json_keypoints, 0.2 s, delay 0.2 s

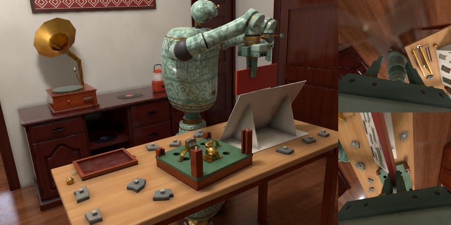R 500 -408 350, 0 0 -100, 91 -42 0, 10. L 390 322 323, 0 0 -100, 37 -93 0, 62. Base. Camera 835 -1567 555, -52 81 -29, 85 52 -6
{"right": {"points": [499.7, -407.6, 469.5, 486.2, -401.8, 349.5, 513.1, -414.1, 349.5]}, "left": {"points": [390.8, 321.9, 442.9, 405.8, 283.8, 322.9, 375.1, 359.9, 323.0]}, "base": [0.0, 0.0, 0.000]}

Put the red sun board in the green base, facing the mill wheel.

{"right": {"points": [486.7, -513.2, 461.7, 477.4, -509.7, 341.6, 496.1, -518.0, 341.7]}, "left": {"points": [390.6, 322.1, 442.8, 405.7, 284.0, 322.8, 374.9, 360.1, 322.9]}, "base": [0.0, 0.1, 0.000]}
